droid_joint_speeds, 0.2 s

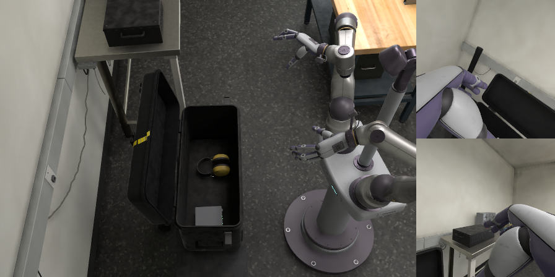R joints -64 -25 136 -85 113 132, 283 -339 889, 71 -29 -64, 14 -83 54, 106, tips 16 -12 136, 28 115 137, 5 116 138, -18 116 134. L joints -49 -17 114 122 -47 -58, 333 60 838, 48 -72 -51, -82 -57 2, 106, tips 17 12 136, 28 -115 137, 5 -116 138, -18 -116 134. Camera 795 832 2122, -8 -56 -82, -97 23 -6

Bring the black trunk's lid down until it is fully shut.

[0.00, 0.00, 0.00, 0.00, 0.00, 0.00, 0.00, 0.000, 0.000, 0.000, 0.000, 0.000, 0.000, 0.000, 0.000, 0.000, 0.000, 0.000, 0.000, 0.00, 0.00, 0.00, 0.00, 0.00, 0.00, 0.00, 0.000, 0.000, 0.000, 0.000, 0.000, 0.000, 0.000, 0.000, 0.000, 0.000, 0.000, 0.000]
